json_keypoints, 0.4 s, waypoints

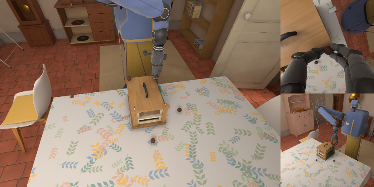R 600 -15 197, -1 -1 -100, -88 48 0, 13, tips 0 -18 175, 15 18 177, -15 17 177. Base. Camera 1288 -224 785, -67 11 -73, 16 99 0
{"arm": {"points": [600.7, -13.9, 316.8, 614.4, -22.5, 196.7, 585.4, -6.6, 196.8], "thumb": [0.0, -18.4, 175.4], "index": [15.2, 17.6, 177.0], "middle": [-15.2, 16.8, 176.6]}, "base": [0.0, 0.0, 0.000]}

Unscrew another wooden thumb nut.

{"arm": {"points": [600.4, -11.9, 318.6, 609.5, -9.1, 198.5, 590.3, -14.7, 198.6], "thumb": [0.0, 7.8, 162.7], "index": [15.2, -1.2, 169.6], "middle": [-15.2, -2.2, 168.7]}, "base": [0.0, 0.1, 0.000]}
